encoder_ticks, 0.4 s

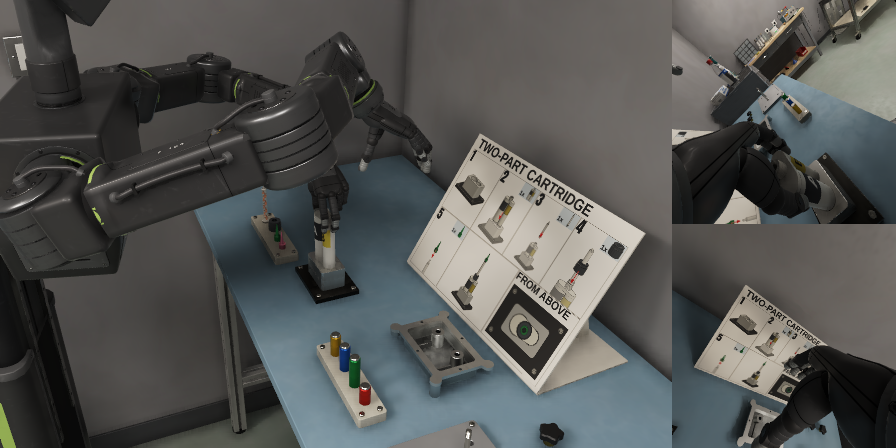R joints 111 14 -96 93 -106 81 -98, 543 39 307, 0 0 -100, 100 0 0, 81, tips 13 -10 103, 18 89 104, 3 89 105, -11 90 102, -24 88 86. L joints 70 63 -78 117 97 -54 -30, 439 156 142, 2 -3 -100, -23 97 -3, 51, tips 13 -6 104, 21 -66 105, 5 -71 105, -8 -36 47, -18 -35 43. Torso joints 738. Camera 329 -943 772, 11 86 -50, 99 -12 0
3315,2203,951,3106,843,2970,928,81,13,-10,103,18,89,104,3,89,105,-11,90,102,-24,88,86,2847,2769,1162,3384,3150,1436,1708,51,13,-6,104,21,-66,105,5,-71,105,-8,-36,47,-18,-35,43,738

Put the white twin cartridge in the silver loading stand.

3315,2203,951,3107,843,2970,928,81,13,-10,103,18,89,104,3,89,105,-11,90,102,-24,88,86,2835,2768,1157,3381,3141,1447,1702,36,14,-24,103,19,-58,104,5,-60,103,-8,-35,47,-18,-34,44,738
